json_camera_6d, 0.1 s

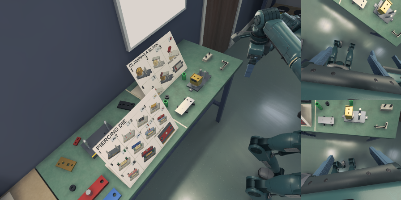R 514 -217 969, -19 51 84, 39 -75 54, 110. L 421 -150 814, 12 62 77, 39 -74 54, 110. Base. Camera 1814, -12 -62 -77
{"right": {"position": [0.514, -0.217, 0.969], "rotation": [-0.900, -0.432, 0.053, 0.390, -0.747, 0.538], "gripper": 0.110}, "left": {"position": [0.421, -0.150, 0.814], "rotation": [-0.912, -0.238, 0.334, 0.392, -0.744, 0.541], "gripper": 0.110}, "base": [0.000, 0.000, 0.000]}

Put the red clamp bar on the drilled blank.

{"right": {"position": [0.513, -0.216, 0.969], "rotation": [-0.901, -0.431, 0.054, 0.390, -0.747, 0.538], "gripper": 0.110}, "left": {"position": [0.421, -0.150, 0.814], "rotation": [-0.912, -0.237, 0.334, 0.391, -0.745, 0.540], "gripper": 0.110}, "base": [0.010, 0.014, -0.019]}
